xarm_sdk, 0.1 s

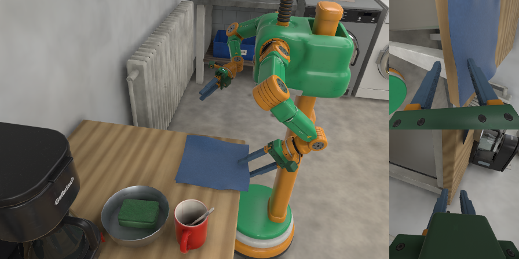R 312 72 907, 50 82 -26, -1 30 95, 22. L 111 385 845, 76 1 -64, 64 1 76, 50. Camera 145 1094 1516, 15 -78 -60, -98 -20 1
right.set_servo_cartesian([312.0, 72.2, 906.9, 105.0, 9.1, 151.0])
right.set_gripper_position(232)
left.set_servo_cartesian([111.4, 385.5, 844.7, 130.1, 0.0, 90.5])
left.set_gripper_position(530)

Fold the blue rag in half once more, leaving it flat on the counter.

right.set_servo_cartesian([312.3, 72.1, 906.8, 104.9, 9.0, 150.9])
left.set_servo_cartesian([124.6, 385.8, 857.4, 130.1, 0.1, 90.5])
